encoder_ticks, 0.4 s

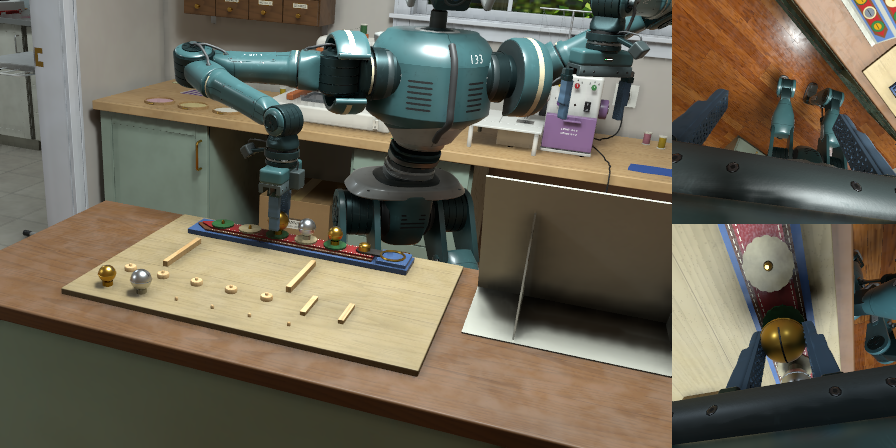R joints 88 105 -105 140 -103 79 -22, 234 -377 63, 0 -1 -100, -85 53 0, 38. L joints -33 133 59 113 129 -89 56, 363 204 322, 0 0 -100, 0 -100 0, 110. Torso joints 381. Base. Camera 1588 -613 581, -90 24 -35, 23 97 6
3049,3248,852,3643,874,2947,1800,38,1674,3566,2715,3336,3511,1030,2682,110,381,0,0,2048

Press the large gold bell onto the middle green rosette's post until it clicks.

3052,3252,862,3643,888,2953,1794,28,1674,3565,2715,3335,3512,1029,2681,110,381,0,0,2048
